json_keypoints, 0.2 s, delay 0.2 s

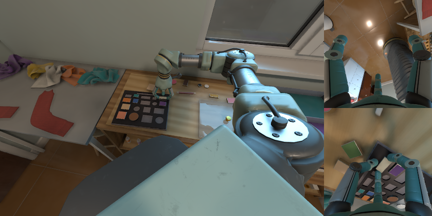R 493 -321 41, 5 0 -100, -77 63 -4, 33, tips 0 -8 147, 29 17 147, -28 16 148. L 425 511 342, -1 0 -100, 70 -71 0, 142, tips 0 82 147, 71 -41 147, -71 -41 147. Base. Head -34 54. Camera 86 -39 599, 48 -33 -81, -56 -83 0
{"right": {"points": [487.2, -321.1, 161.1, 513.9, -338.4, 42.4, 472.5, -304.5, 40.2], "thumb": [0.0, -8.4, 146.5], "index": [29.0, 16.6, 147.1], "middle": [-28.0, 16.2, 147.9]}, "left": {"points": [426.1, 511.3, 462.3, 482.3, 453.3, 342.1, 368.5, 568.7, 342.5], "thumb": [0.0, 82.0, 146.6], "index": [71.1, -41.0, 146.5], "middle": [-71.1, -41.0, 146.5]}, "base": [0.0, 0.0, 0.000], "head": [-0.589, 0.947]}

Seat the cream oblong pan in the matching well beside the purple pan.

{"right": {"points": [488.0, -321.5, 158.2, 508.7, -334.4, 39.1, 479.0, -309.7, 37.6], "index": [16.9, 13.1, 143.6], "middle": [-14.2, 16.0, 143.7]}, "left": {"points": [426.2, 511.1, 462.3, 482.5, 453.2, 342.1, 368.6, 568.6, 342.5]}, "base": [-0.1, -0.1, 0.000]}
